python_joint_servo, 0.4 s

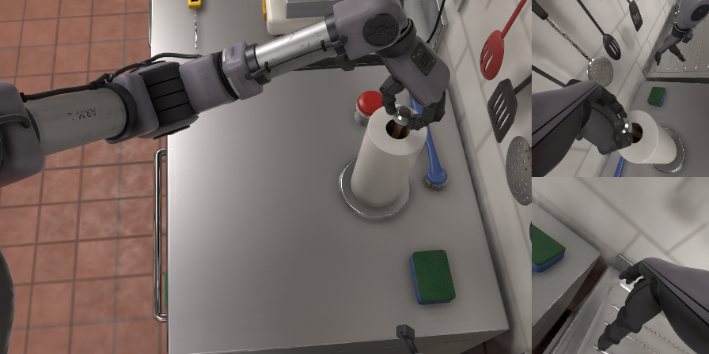R joints 41 -18 27 147 35 -151, 621 45 983, 0 0 -100, 100 0 0, 96, tips 15 -12 123, 26 105 124, 5 106 125, -16 106 122, -40 102 103. L joints 28 34 85 56 -85 -37, 571 435 1206, 0 1 -100, -79 62 1, 25, tips 16 -23 124, 22 -63 125, 5 -64 125, -12 -41 57, -27 -39 53. Torso joints 737. Camera 316 -23 1983, 3 43 -90, 100 -8 -1
right.servo_j([0.712, -0.318, 0.466, 2.569, 0.614, -2.634])
right.gripper.move(0.096)
right.move_thumb(0.015, -0.012, 0.123)
right.move_index(0.026, 0.105, 0.124)
right.move_middle(0.005, 0.106, 0.125)
right.move_ring(-0.016, 0.106, 0.122)
right.move_little(-0.040, 0.102, 0.103)
left.servo_j([0.489, 0.601, 1.481, 0.974, -1.480, -0.654])
left.gripper.move(0.025)
left.move_thumb(0.016, -0.023, 0.124)
left.move_index(0.022, -0.063, 0.125)
left.move_middle(0.005, -0.064, 0.125)
left.move_ring(-0.012, -0.041, 0.057)
left.move_little(-0.027, -0.039, 0.053)
torso.move(0.737)

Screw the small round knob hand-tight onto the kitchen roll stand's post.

right.servo_j([0.708, -0.319, 0.472, 2.571, 0.618, -2.639])
left.servo_j([0.858, 0.509, 0.924, 1.009, -1.886, -1.548])
left.gripper.move(0.010)
left.move_thumb(0.015, -0.034, 0.122)
left.move_index(0.022, -0.058, 0.124)
left.move_middle(0.005, -0.058, 0.123)
left.move_ring(-0.011, -0.041, 0.057)
left.move_little(-0.027, -0.040, 0.051)
